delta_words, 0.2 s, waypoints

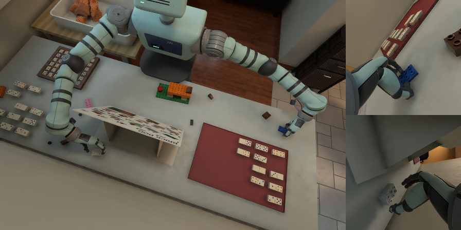R -308 809 152, 4 88 -47, 100 -7 -5, 60, tips 13 3 105, 18 75 105, 3 76 105. L 670 859 280, -2 100 -5, 49 5 87, 16, tips 14 -19 90, 15 -58 91, 6 -37 54. Base. Camera 1597, 6 92 39, 100 -6 0

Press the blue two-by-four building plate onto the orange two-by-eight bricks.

R down 3 away 1 close 5t500504500i500498500m500499500 L left 1 up 1 near 1 close 15t500497499i500506498m500499499
